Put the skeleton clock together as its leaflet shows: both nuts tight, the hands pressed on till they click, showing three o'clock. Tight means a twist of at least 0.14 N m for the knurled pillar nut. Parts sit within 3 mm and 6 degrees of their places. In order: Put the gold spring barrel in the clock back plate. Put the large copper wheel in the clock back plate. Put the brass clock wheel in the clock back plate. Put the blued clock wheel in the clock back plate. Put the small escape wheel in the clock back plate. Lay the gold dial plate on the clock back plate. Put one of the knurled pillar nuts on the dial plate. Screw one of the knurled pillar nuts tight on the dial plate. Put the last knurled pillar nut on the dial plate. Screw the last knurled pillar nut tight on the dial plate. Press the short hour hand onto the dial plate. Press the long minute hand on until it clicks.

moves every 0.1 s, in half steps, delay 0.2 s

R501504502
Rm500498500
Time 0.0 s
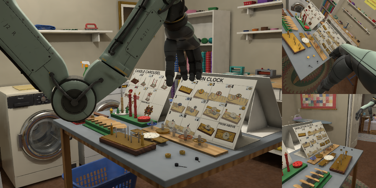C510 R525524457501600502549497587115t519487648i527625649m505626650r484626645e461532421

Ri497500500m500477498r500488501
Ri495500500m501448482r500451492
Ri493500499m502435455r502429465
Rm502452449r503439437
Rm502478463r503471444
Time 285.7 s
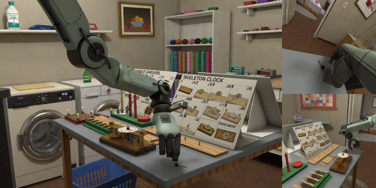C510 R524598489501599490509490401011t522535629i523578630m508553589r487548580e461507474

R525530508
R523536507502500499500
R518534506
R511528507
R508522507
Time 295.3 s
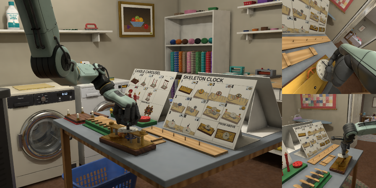C510 R481582542510599496587489453000t523542629i524568632m508554576r487552568e433513475

Rt500502499i501497498
Rt500501499i500499499
Rt501500500i500501500
Rt501499500
Rt500498500i500501500
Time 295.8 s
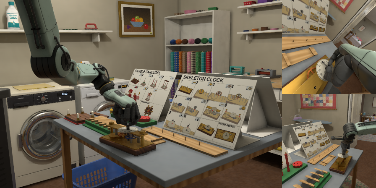C510 R481582542510599496587489453000t523542629i524568632m508554576r487552568e433513475

Ri500502500
Rt499496500i499505500m500499503r500499503
Rt499494500i499508499m500498508r500497507
Rt500493501i499508499m500498509r500497508
Rt500496500m500499508r500498508
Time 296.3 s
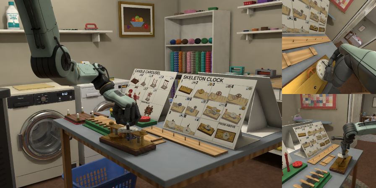C510 R481582542510599495587489453004t523539629i524572632m508553578r487551569e433513475

Rt500499500i500502500m500500506
Rm500501504r500500503
Rt500501500r500500502
hold
hold
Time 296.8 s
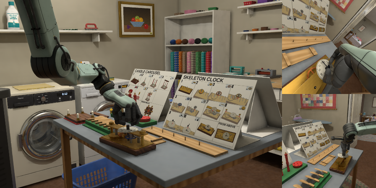C510 R481582542510599495587489453012t522535629i523578631m508552589r487549579e433513475

hold
hold
hold
R502510503
R502514503
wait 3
Rt500503500i500496500
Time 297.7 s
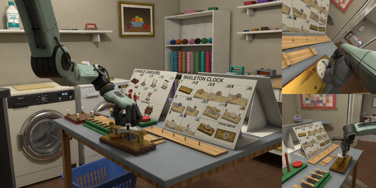C510 R481583542510599495587489453011t522535629i523578631m508553589r487549580e433513475

Rt500504500i501495500
Ri501495500
Rt500503500i501495500
Ri500495500
Ri500495500
Rt499502500i500495500
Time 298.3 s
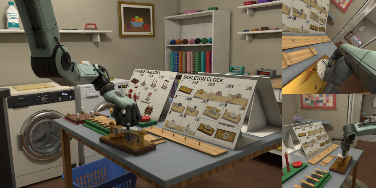C510 R481583542510599495587489453004t523539629i524572631m508553589r487549580e433513475

Rt500504500i501495500
Rt500500499i500499499
Rt501502498i501497498m500500499r500500499
Rt501504497i501495496m500500496r500500496
Rt501506497i501494497
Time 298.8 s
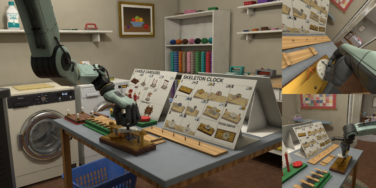C510 R481583542510599495587489453001t522540629i525568631m508553589r487549580e433513475

Rm500500496r500500496
Rt500506498i501493497m500500496r500500497
Rm500500496r500500497
Rm500500496r500500497
R500506503m500500496r500501497
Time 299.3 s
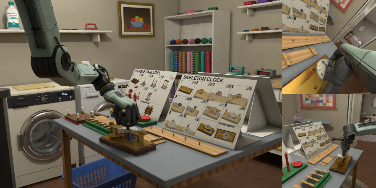C510 R481583542510599495587489453000t523541628i525567631m508553583r487549574e433513475

hold
Rm500500497r500501497
R500506503500504500500
R500506503500510500500m500501498r500501497
R500508503500510500500
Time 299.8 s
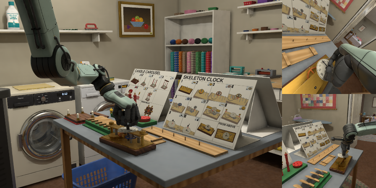C510 R481583542510599496587489452000t522542628i524567631m508553578r487550570e433513475

hold
hold
R500510503
R500514503
R500516503
